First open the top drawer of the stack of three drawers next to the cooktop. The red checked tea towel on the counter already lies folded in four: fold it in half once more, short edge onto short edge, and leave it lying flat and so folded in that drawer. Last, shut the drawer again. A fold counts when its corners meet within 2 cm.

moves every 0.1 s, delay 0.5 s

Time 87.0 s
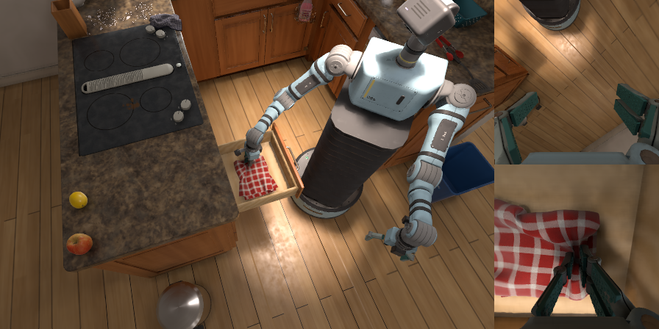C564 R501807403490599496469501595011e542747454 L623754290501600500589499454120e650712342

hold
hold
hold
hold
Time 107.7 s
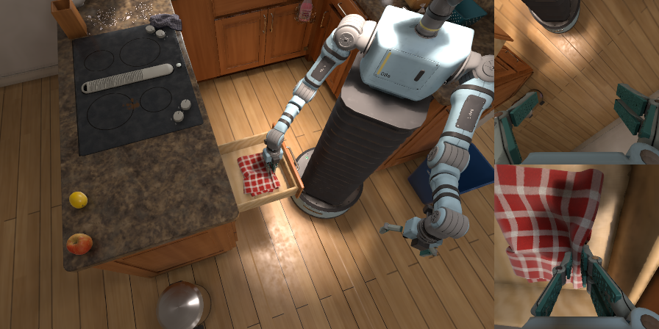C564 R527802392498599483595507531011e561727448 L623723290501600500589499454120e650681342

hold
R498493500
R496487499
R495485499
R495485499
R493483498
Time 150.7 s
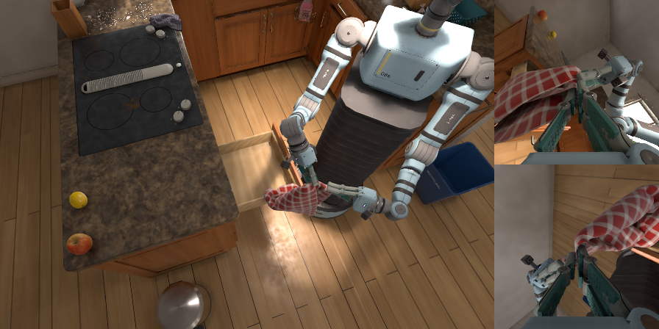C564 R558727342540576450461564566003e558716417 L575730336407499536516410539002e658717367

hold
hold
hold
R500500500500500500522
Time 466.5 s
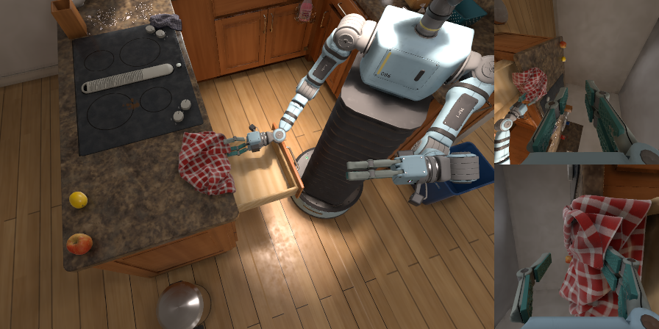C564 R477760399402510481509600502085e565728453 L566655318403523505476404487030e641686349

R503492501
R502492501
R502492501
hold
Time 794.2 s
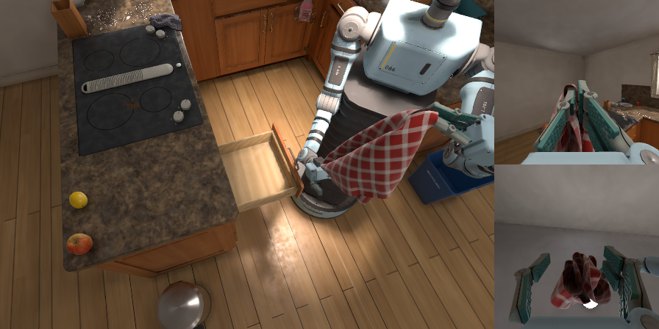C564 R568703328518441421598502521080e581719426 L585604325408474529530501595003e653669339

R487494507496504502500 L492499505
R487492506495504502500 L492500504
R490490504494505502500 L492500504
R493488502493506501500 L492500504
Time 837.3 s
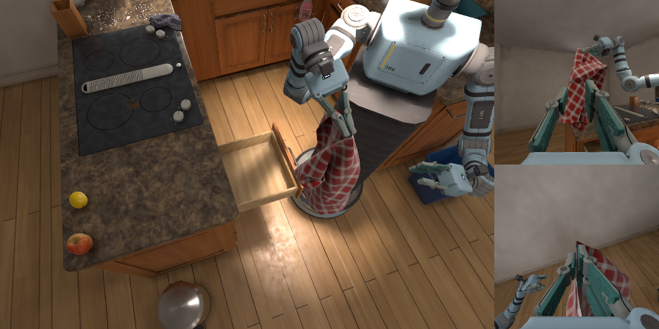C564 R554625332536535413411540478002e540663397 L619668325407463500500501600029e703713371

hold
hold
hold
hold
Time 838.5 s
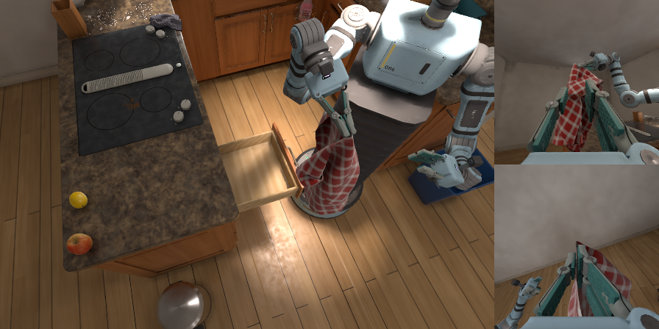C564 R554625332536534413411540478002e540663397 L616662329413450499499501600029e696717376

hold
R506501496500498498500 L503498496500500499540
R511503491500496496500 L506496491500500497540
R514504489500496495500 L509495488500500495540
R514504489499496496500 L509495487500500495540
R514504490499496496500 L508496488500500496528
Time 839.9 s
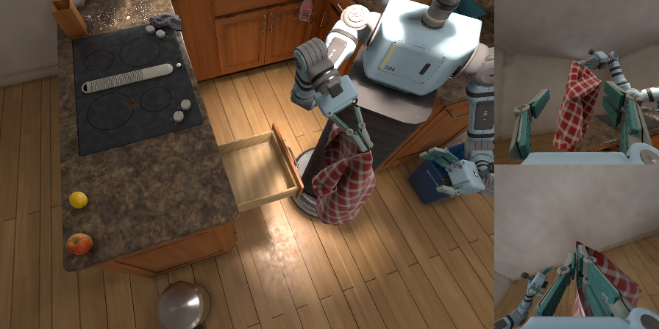C564 R564628325549530418419549469002e546667393 L622659322408461500499501600090e706709366

R512503491499496495500 L507495490500500495500
R512503491500496495500 L507495489500499495500
R512504490500496495500 L508495489500499496500
R512505489500496495500 L508495489500500496500
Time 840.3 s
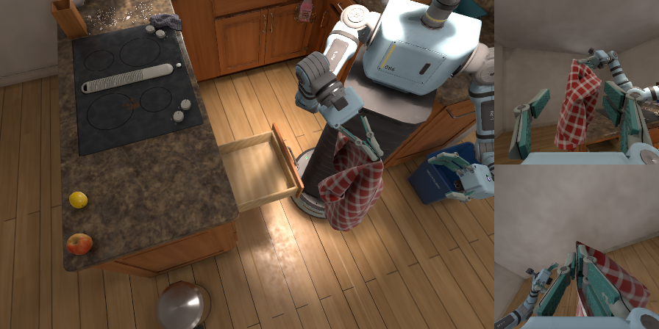C564 R569630320556526421424555464002e550669391 L625657317406467499499501600090e710703362

R511504490499497496500 L507496490500500496500
R507503494 L505497494
R503501498500500499500
hold
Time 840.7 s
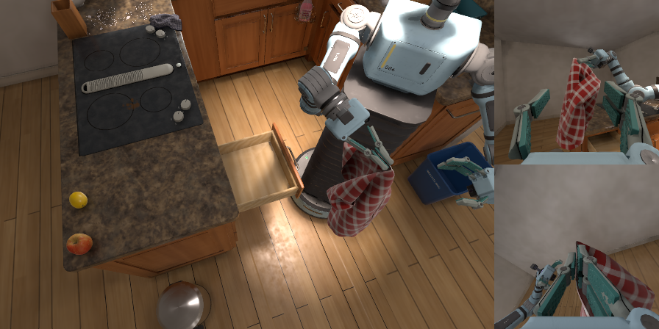C564 R574632316562522425431560460002e554670389 L628655312403474500499501600090e713698358

L499500501
hold
hold
R499500500
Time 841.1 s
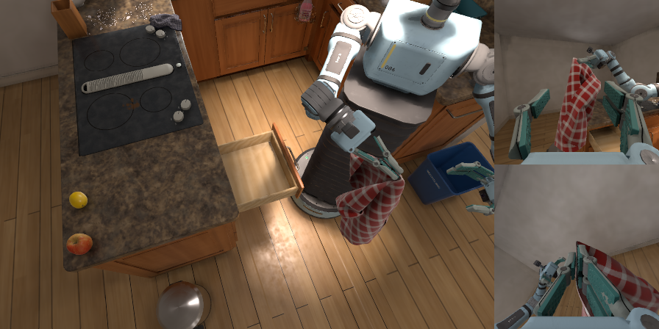C564 R579634311567518428436563456002e557670388 L632653308402479500500501600090e714694355

R499500500
hold
hold
hold
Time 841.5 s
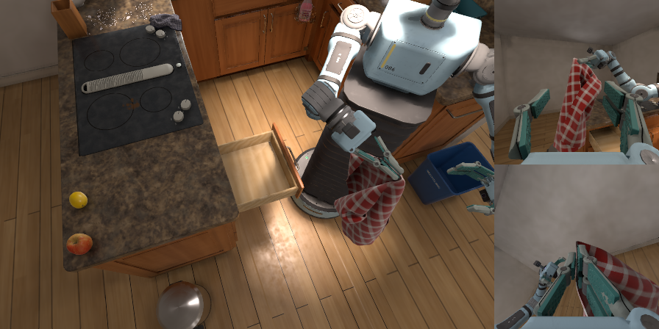C564 R579634312567518428436563457002e557670388 L631653308402479500499501600090e714694355

hold
hold
hold
hold
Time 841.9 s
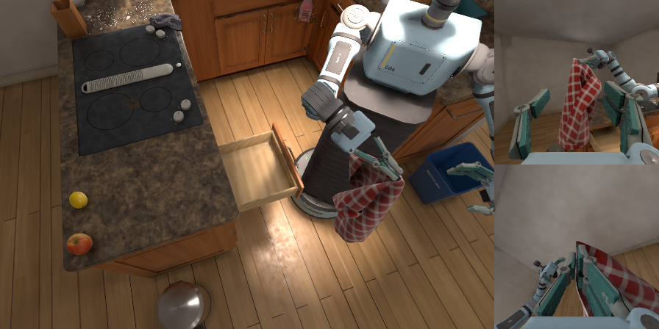C564 R579634311567518428436563457002e557670388 L631653308402479499499501600090e714694355

hold
hold
hold
hold
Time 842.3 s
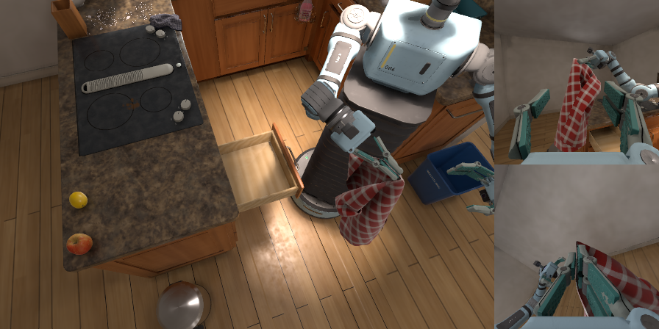C564 R579634312567518428436563457002e557670388 L631653308402479499499501600090e714694355

hold
hold
hold
hold
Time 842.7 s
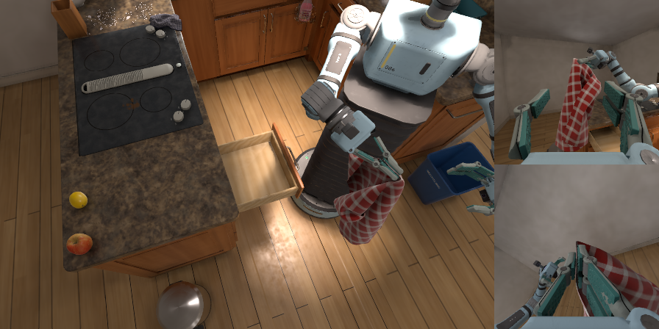C564 R579634312567518428436563457002e557670388 L631653308402479499499501600090e714694355

hold
hold
hold
hold
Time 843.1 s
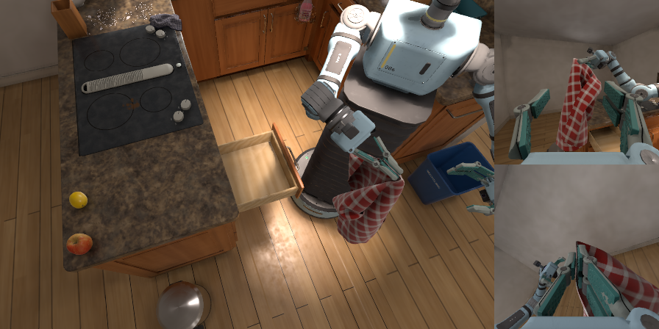C564 R579634312567518428436563457002e557670388 L631653308402479499499501600090e714694355

hold
hold
hold
hold
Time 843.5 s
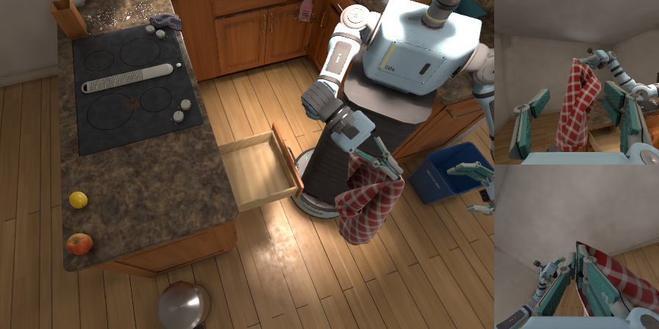C564 R579634312567518428436563457002e557670388 L631653308402479499499501600090e714694355

hold
hold
hold
hold
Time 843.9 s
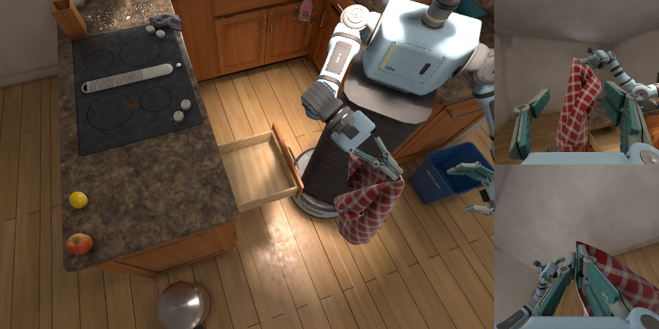C564 R579634312567518428436563457002e557670388 L631653308402479499499501600090e714694355

hold
hold
hold
hold
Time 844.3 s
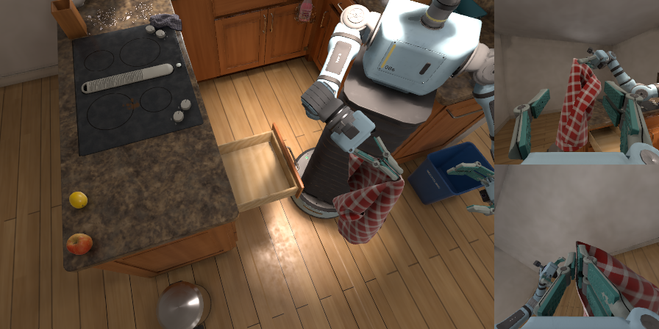C564 R579634312567518428436563457002e557670388 L631653308402479499499501600090e714694355

hold
hold
hold
hold
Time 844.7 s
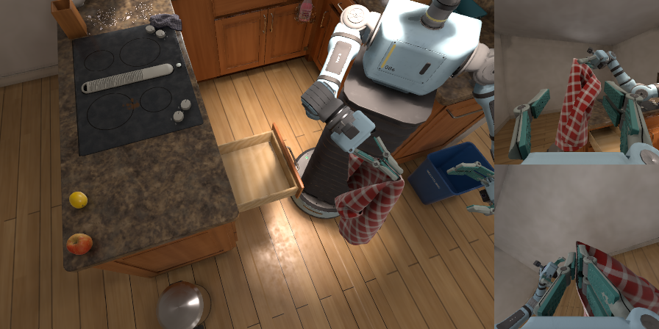C564 R579634312567518428436563457002e557670388 L631653308402479499499501600090e714694355

hold
hold
hold
hold
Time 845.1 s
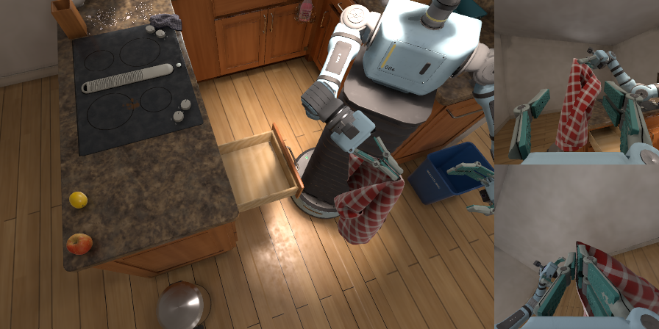C564 R579634312567518428436563457002e557670388 L631653308402479499499501600090e714694355

hold
L492502501500503498500
L484504502500505496500
L480504502500507495500
L480504502499507495500
L480504501499507495500
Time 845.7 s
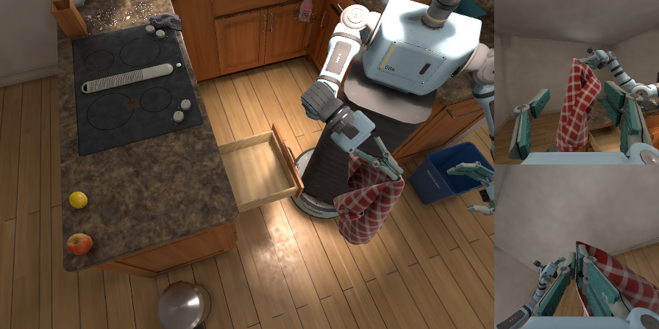C564 R579634312567518428436563457002e557670388 L631653308402479499499501600090e714694355

L481505501499507494500
L481505501499507494500
L481505501500506495500
L481505501500506495500
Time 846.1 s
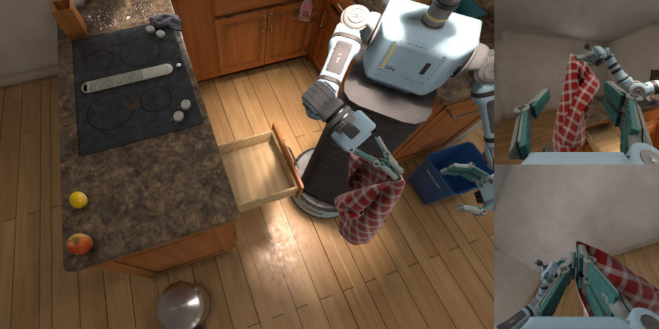C564 R579634312567518428436563457002e557670388 L626655308402483506506501600090e706696352

L482505501499507494500
L482504502499507494500
L483504501499505495500
L491502501499503497500
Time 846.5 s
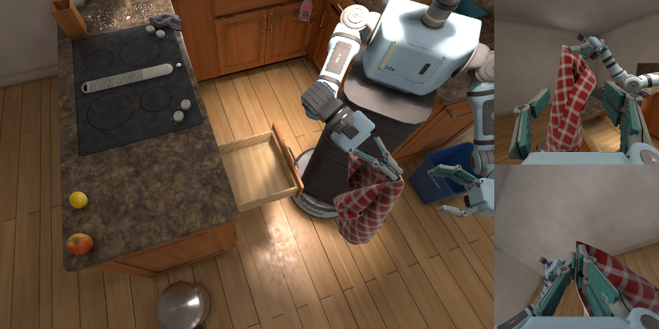C564 R578634311567518428436563457002e557670388 L618657308402490517517502599090e693695347

L497500501
hold
hold
hold
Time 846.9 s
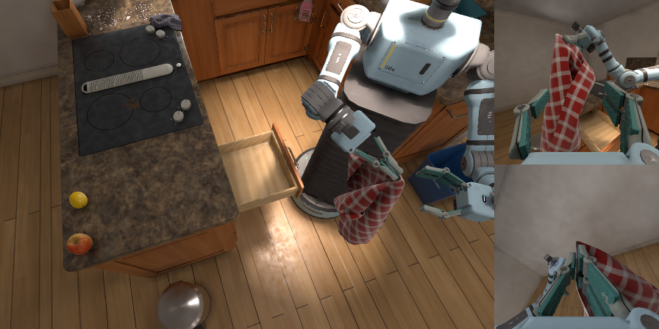C564 R579634312567518428436563457002e557670388 L609659309404497528528501596090e682691343

hold
L500500500
hold
hold
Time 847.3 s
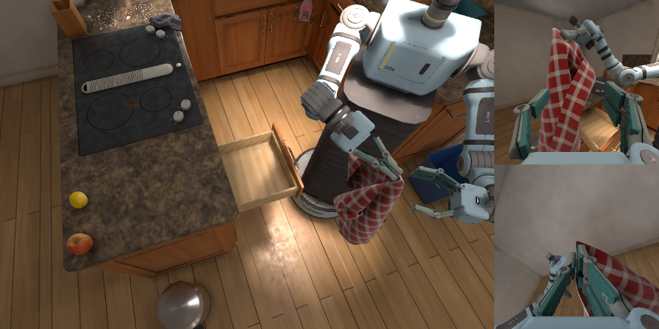C564 R578634312567518428436563457002e557670388 L607660309405500531531501595090e679690342

hold
hold
hold
hold
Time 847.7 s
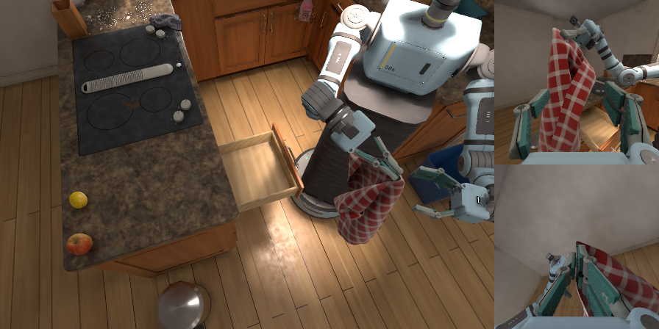C564 R579634312567518428436563457002e557670388 L607660309405500530530501595090e679690342

hold
hold
hold
hold
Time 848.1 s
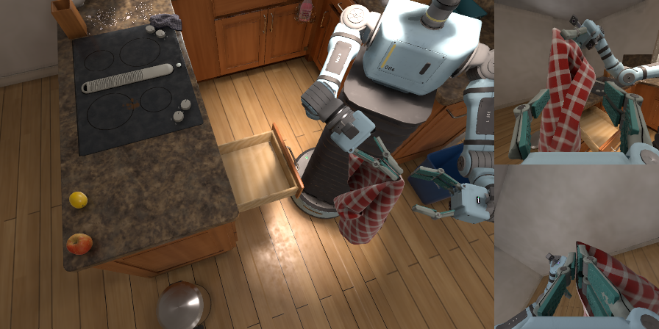C564 R579634312567518428436563457002e557670388 L607660309405500530530501595090e679690342

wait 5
L500499502494499500460
L500498503488499501460
L501497504484498502460
L501497505482498502473
L500497505481499501500
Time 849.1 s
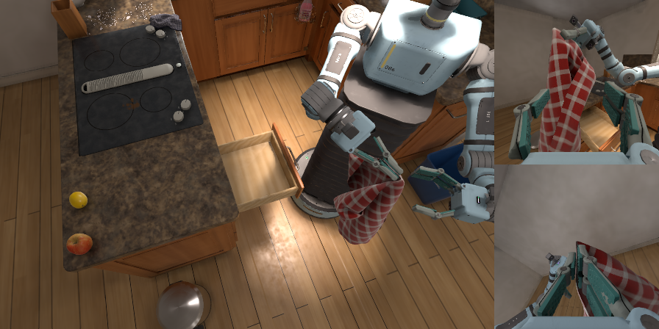C564 R579634312567518428436563457002e557670388 L607660309405500530530501595090e679690342

L500496505481499501500
L500496505481499502500
L501496505482499502500
L501496504482499502500
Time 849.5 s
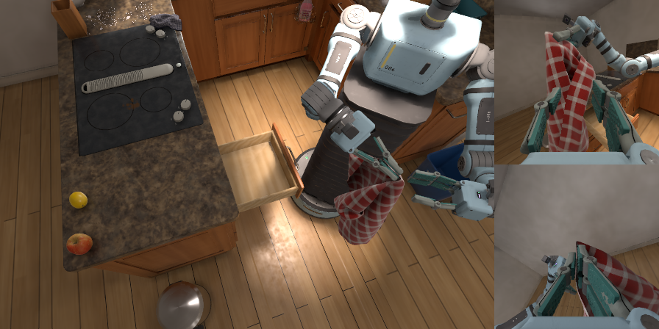C564 R578634311567518428436563457002e557670388 L607659310404504527528519594047e680690342

L500497504481498502500
L500497505481498502500
L500497505482499502500
L499497505483499502500
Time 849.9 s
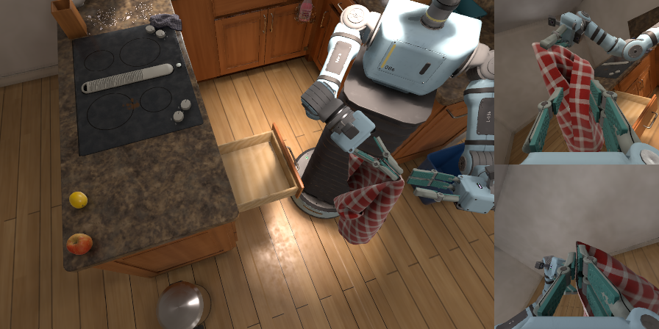C564 R579634312567518428436563457002e557670388 L607658312403509524525544586046e681691342

L499497505482499501500
L498496505482499501500
L498496504482499502500
L497496504482499501500
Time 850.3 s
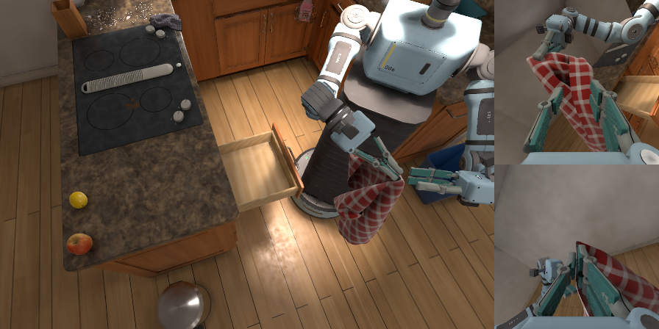C564 R579634312567518428436563457002e557670388 L607656314402513518521567571046e682692343

L496497505482500500500
L496497505482501499500
L496497504482501498500
L495496504482501497500
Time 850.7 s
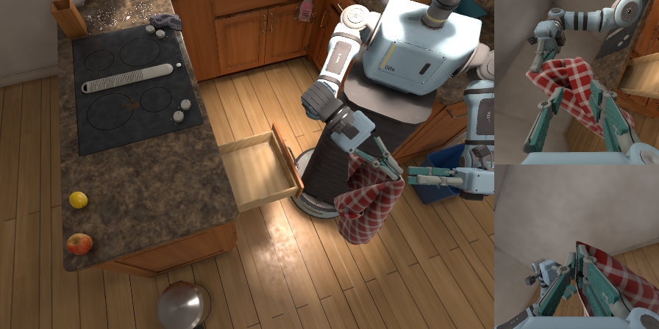C564 R579634312567518428436563457002e557670388 L607655316402515512519584551046e682692344

L494496505481501497500
L494496505481502497500
L494496504482502497500
L493496504482501497500
